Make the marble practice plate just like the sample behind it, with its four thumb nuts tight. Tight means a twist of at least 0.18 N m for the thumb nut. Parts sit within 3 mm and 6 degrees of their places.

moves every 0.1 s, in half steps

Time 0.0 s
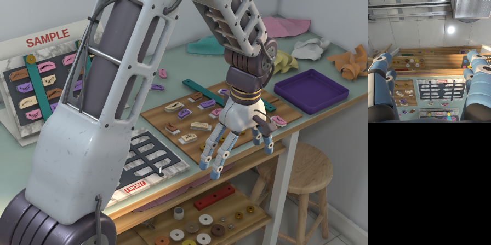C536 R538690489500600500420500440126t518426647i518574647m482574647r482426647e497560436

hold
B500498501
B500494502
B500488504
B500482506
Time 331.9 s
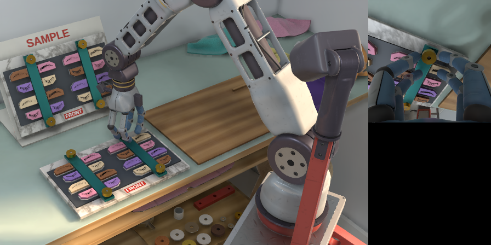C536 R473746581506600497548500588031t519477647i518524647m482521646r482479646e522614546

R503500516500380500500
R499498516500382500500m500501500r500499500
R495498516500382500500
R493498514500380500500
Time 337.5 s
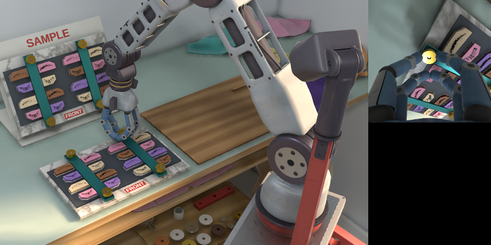C536 R468746579497600493591500459021t518481647i518518646m482507643r482493643e522614546

R504502500500464500500t500499500m500501500r500499500
R510502500500418500500t500499500i500501500m500501500r500499500
R514500499500394500500t500497500i500502500m500503500r500497500
R516500501500384500500t500496500i500504500m500509502r500491502
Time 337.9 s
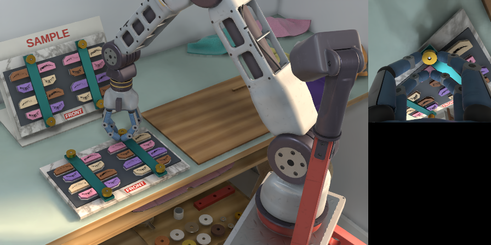C536 R469746579500600493600500492024t518480647i518520647m482508643r482492643e522615546

R516500503500380500500m500511503r500489503
R514500507500380500500t500499500i500502500m500510503r500490503
R512500512500380500500m500507502r500493502
R511500514500380500500
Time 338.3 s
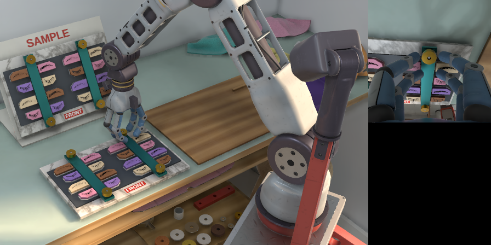C536 R472746580505600495565500576031t518476647i518523647m482520646r482480646e522615546

R507500516500380500500
R505500516500382500500m500502500r500498500
R501500516500382500500
R499500514500380500500
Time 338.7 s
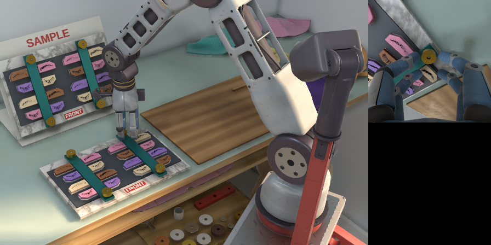C536 R474746583507600501488500599031t518476647i518523647m482523646r482477646e522614546

R493500514500380500500
R491500514500380500500
R488500512500380500500
R486500509500380500500
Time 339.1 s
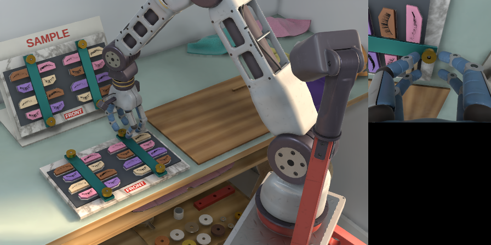C536 R472746586504600506418500557031t518476647i518523647m482523646r482477646e522614546

R484500505500382500500
R482500503500382500500
R484500499500380500500
R484500495500380500500
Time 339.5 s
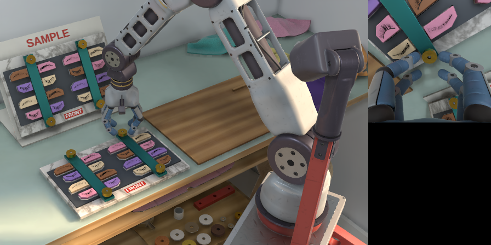C536 R468746587499600507402500478031t518476647i518523647m482523646r482477646e522614546

R486500493500380500500
R488500490500380500500
R490500488500380500500
R493500484500380500500
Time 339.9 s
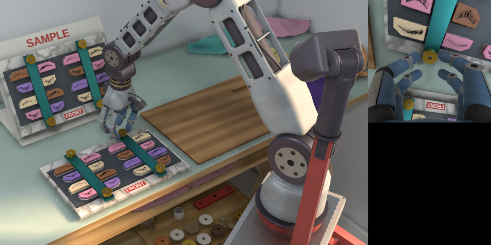C536 R466746585494600504450500413031t518476647i518523647m482523646r482477646e522614546

R495500484500380500500
R499500482500380500500
R501500482500384500500t500503500i500498500m500499500r500501500
R505500486500402500500t500506500i500495500m500496500r500504500
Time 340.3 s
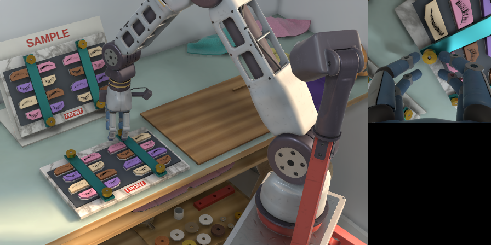C536 R465746581493600498530500405030t518477647i518523647m482523646r482477646e522614546

R506500490500424500500t500506500i500495500
R504500496500456500500t500506500i500495500m500496500r500504500
Rt500501499i500500499m500496500r500504500
Ri500500499m500496500r500504500
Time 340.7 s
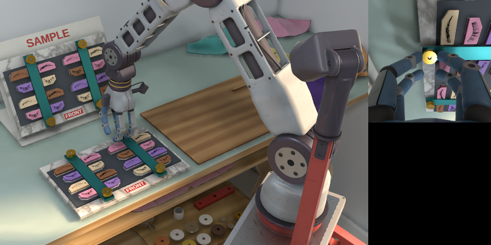C536 R466746580494600496562500421023t518481647i518520647m482518646r482482646e522614546

R500502498t500505498i500494498m500497499r500503499
Rt500510497i500488497m500493497r500507497
R498500500500514500500t500513496i500483495m500488495r500512495
R496498504500538500500t500513496
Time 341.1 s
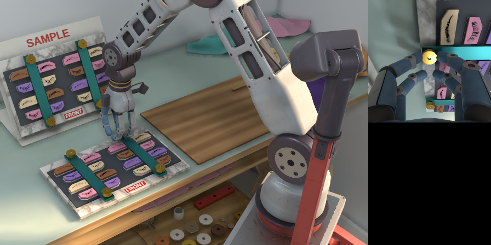C536 R466746580494600496561500421021t519482647i518519646m482513644r482487644e522614546

R494498508500568500500r500506498
R497500514500596500500m500498499
R499500516500614500500t500509497i500489496m500503501r500497501
R501498516500620500500t500508498i500490497m500504502r500496502
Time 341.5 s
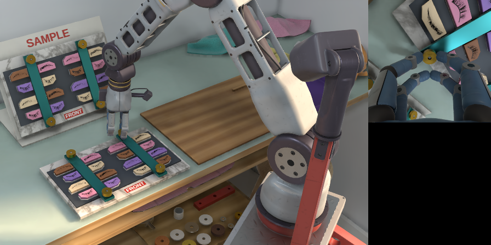C536 R465746583493600500503500400020t518483647i518519647m482507642r482493642e522614546

R503498516500620500500t500509497i500489496m500502501r500498501
R507498516500620500500t500510496i500487495m500499499r500501499
R511498514500620500500t500511495i500485494m500496498r500503498
R512496512500620500500t500512495i500484494m500496498r500504498
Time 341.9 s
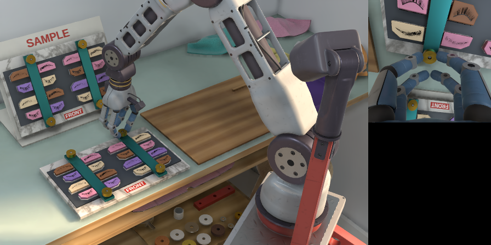C536 R466746586495600505428500430020t518483647i518519647m482508642r482492642e522614546

R514498509500620500500
R516498505500620500500
R518498501500620500500
R518500497500620500500
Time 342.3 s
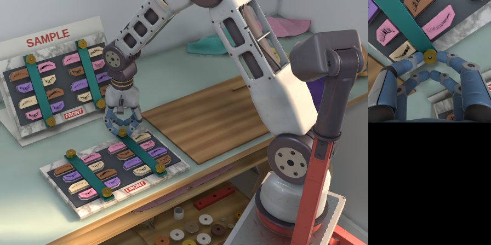C536 R470746587501600507400500506020t518483647i518519647m482507642r482493642e522614546

R516500495500620500500
R516500491500620500500
R512500490500620500500
R510498488500620500500
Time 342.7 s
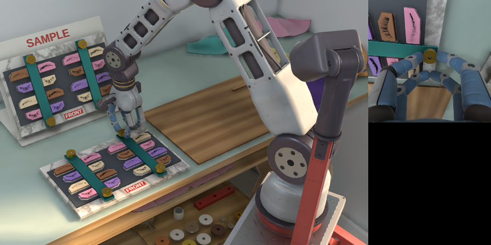C536 R473746586505600505430500571019t518483647i518519647m482507642r482493642e522614546

R507498486500620500500
R505498484500620500500
R501498484500620500500
R495498484500620500500
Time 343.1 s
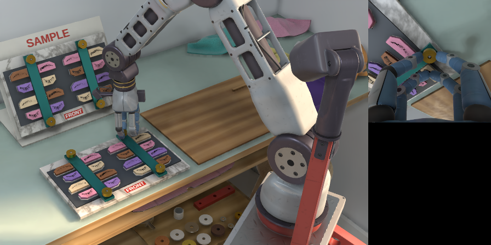C536 R474746582507600499516500599019t518483647i518518646m482507642r482493642e522614545

R493498486500620500500
R492498488500620500500
R488500490500620502500
R486500495500622502500
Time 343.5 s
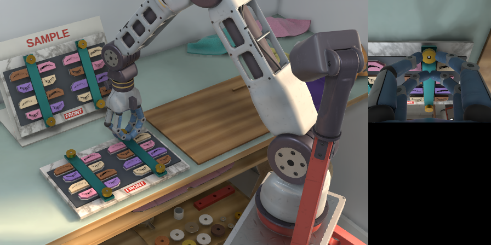C536 R472746579505600495577500563019t518482647i518517646m482507642r482493642e522614546

R484500497500622500500
R484500501500620500500
R484500503500608500500t500506498i500493498m500499500r500501500
R488500504500590502500t500499500i500499500m500499500r500501500
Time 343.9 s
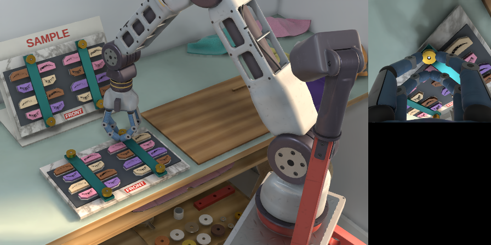C536 R468746578499600493597500477019t518482647i518517646m482507642r482493642e522615546

Ri500501500m500501500r500499500
R502500500500490500500t500499500
R508500498500438500500t500499500i500501500m500502500r500498500
R512500498500404500500i500501500m500502500
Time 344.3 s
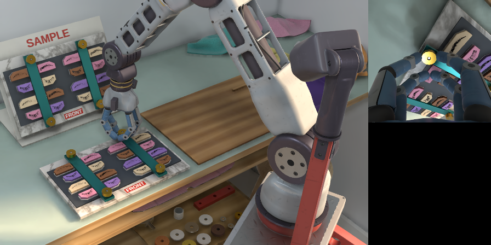C536 R468746579498600493597500475023t518480647i518519647m482508642r482492642e522614546

R514498499500388500500t500495500i500505500m500506501r500494501
R514500501500382500500t501496499m500509502r500491502
R514500505500380500500t501498499i500503500m500510503r500490503
R512500510500380500500m500508503r500492503
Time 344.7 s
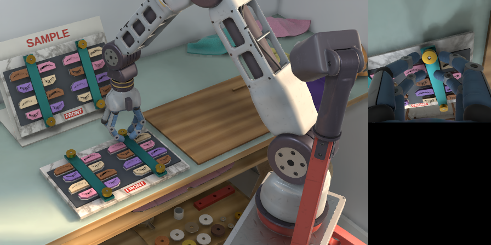C536 R471746579503600494586500552032t518476647i518524647m482516644r482484644e522614546

R511500514500380500500t500501500i500499500m500506502r500494502
R511500514500380500500
R507500516500382500500
R503498516500382500500
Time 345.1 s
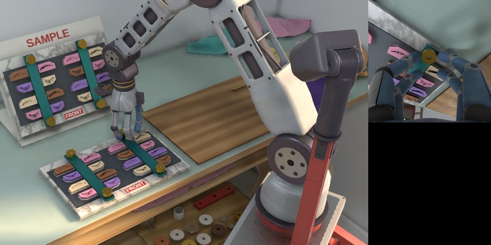C536 R473746581507600498529500596030t518477646i518523647m482522646r482478646e522614546

R499500516500380500500
R497500514500380500500
R493500514500380500500
R488500512500380500500
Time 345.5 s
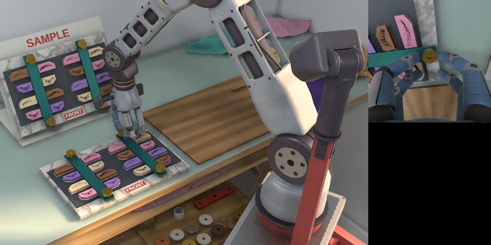C536 R473746585506600504440500580030t518477646i518523647m482522646r482478646e522614546

R486500511500380500500
R484500507500382500500
R484500505500382500500
R482500501500380500500
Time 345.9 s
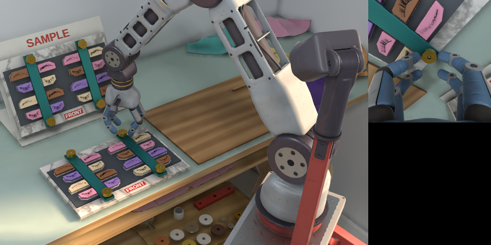C536 R470746587501600507400500510030t518477646i518523647m482522646r482478646e522614546

R484500497500380500500
R484500493500380502500
R488500490500380500500
R490500488500380500500
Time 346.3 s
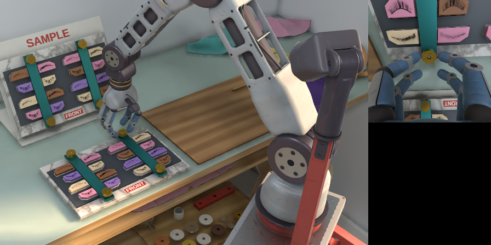C536 R466746586495600505426500433030t518477646i518523647m482522646r482478646e522614546

R491500486500380500500
R495500486500380500500
R499500486500380500500
R501500484500380500500
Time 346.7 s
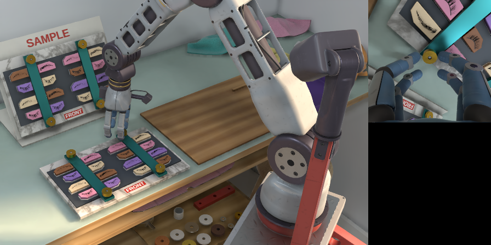C536 R465746583493600500500500400030t518477646i518523647m482522646r482478646e522614546

R503502486500392500500t500503500i500496500m500498500r500502500
R506502488500412500500t500505500i500495500m500496500r500504500
R504500494500442500500i500495500
R502500496500472500500t500505500i500499500m500496501r500504501
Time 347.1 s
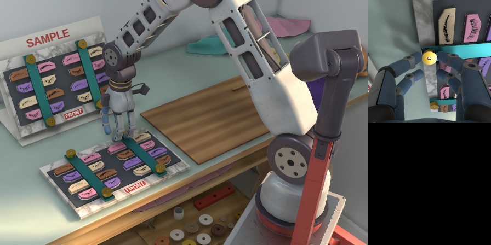C536 R466746580494600496558500419023t518481647i518520647m482519646r482481646e522614546

R500500500t500499500m500496501r500504501
Rt500502499i500494498m500498499r500502499
Rt500506498i500488496m500494497r500507497
R500500500500504500500t500510496i500483494m500489495r500511495
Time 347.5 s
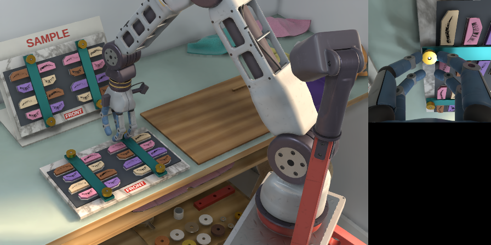C536 R466746580494600496561500421021t518482646i518519647m482515645r482485646e522614546

R498500502500524500500t500510496i500483494m500489496r500511496
R496500506500552500500t500511496i500483494m500492497r500508497
R494500510500584500500r500504499
R495498514500606500500r500503499
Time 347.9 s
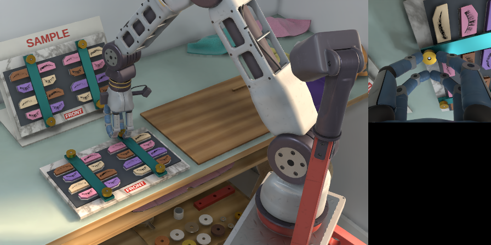C536 R465746581494600498532500405020t518483646i518518647m482507642r482494643e522614546

R499498514500616500500
R503500514500620500500
R505500514500620500500
R507500514500620500500
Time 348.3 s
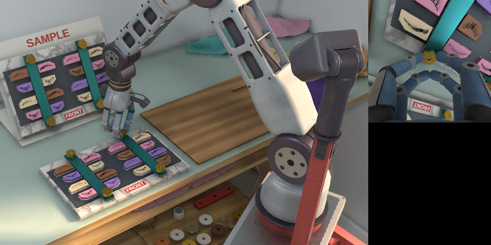C536 R466746584494600503453500412019t518482646i518518647m482507642r482494643e522614546

R509500514500620500500
R512500512500620500500
R514500507500620500500
R514500503500620500500
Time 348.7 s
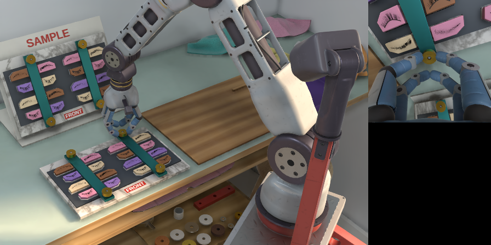C536 R468746587498600507403500475019t518482646i518518647m482507642r482494643e522614546

R516500499500620500500
R516498495500620500500
R516498493500620500500t500509497i500487496m500499500r500501500
R516498491500620500500t500511496i500485494m500498499r500502499
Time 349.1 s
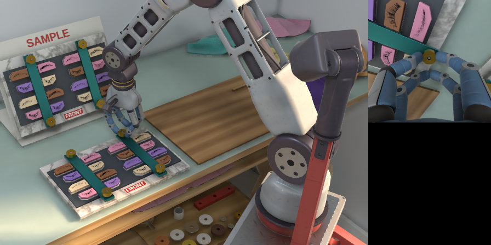C536 R471746586504600506417500555020t518482646i518518647m482507643r482493643e522614546

R512498490500620500500i500484494m500497499r500503499
R510498488500620500500
R505500486500620500500
R501500484500620500500
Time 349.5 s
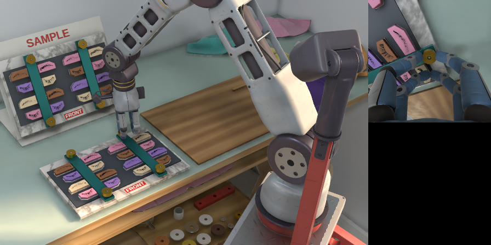C536 R473746583507600501485500599019t518482646i518518647m482507643r482494643e522614546

R497500484500620500500
R495498486500620500500
R494498488498620500500
R490500488498620500500t500510496i500486495m500498499r500501499
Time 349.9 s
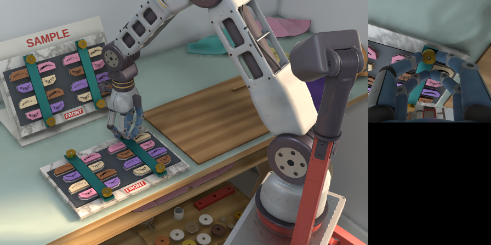C536 R473746580505600495563500578019t518482646i518517647m482507643r482494643e522615546

R488500490500620500500t500511496i500485494m500497499r500503498
R486498495500620500500t500512496
R484500497500620500500
R482500501500616500500t500509497i500488496m500498499r500502499
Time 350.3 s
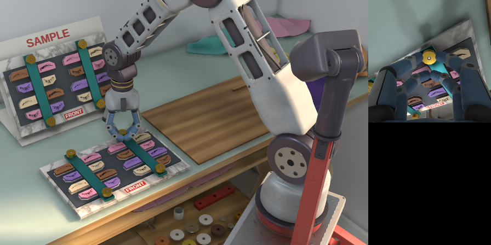C536 R470746579500600493600500505019t518482647i518518647m482507643r482494642e522615546

R484500503500598500500t500503499i500496499m500499500r500501500
R488500502500572500500t500499500i500499500m500501500r500499500
R498500500502518500500t500498500i500499500
R506498498502464500500i500500499m500501500r500499500
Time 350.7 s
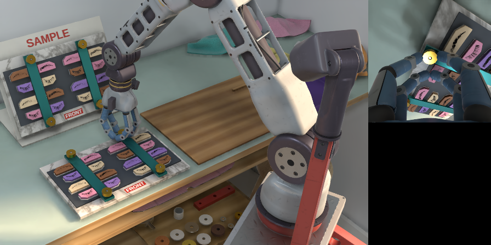C536 R467746579497600494591500458022t518481647i518520647m482508643r482493643e522615546

R512498498500418500500t500498500m500501500r500499500
R514500499500394500500t500497500i500502499m500503500r500497500
R516502503500382500500t500495500i500504500m500509502r500491502
R516500505500380500500t501497500i500503500m500511503r500489503
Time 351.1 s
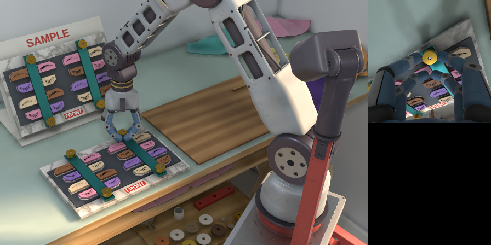C536 R470746579501600494597500523028t518478647i518522647m482511643r482489643e522615546

R514500509500380500500t501499500m500510503r500490503
R512500510500382500500m500507502r500493502
R513502514500382500500t500501500
R511500514500380498500r500497501
